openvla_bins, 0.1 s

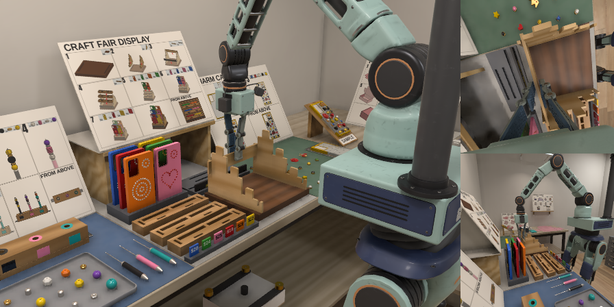R 14 -4 1357, 1 94 34, 74 22 -64, 14. Base. Camera 575, 0 -94 -34

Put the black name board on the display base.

128 122 126 128 128 128 37 128 128 128
